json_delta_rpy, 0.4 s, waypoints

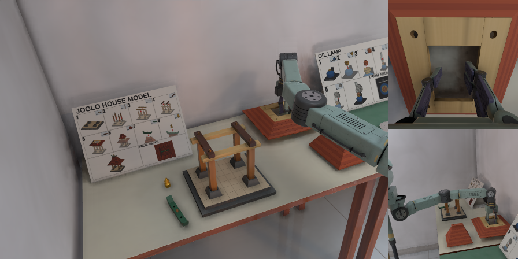R 894 -126 62, 0 0 -100, -98 18 0, 50. Base. Camera -42 701 768, 79 -32 -53, -43 -90 -10

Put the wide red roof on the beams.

{"arm": {"position": {"x": 0.1, "y": 0.9, "z": 14.7}, "rotation": {"roll": 0.0, "pitch": 0.1, "yaw": 0.0}, "grip": 0.43}, "base": {"forward": 0.0, "left": 0.1, "turn_left": 0.0}}
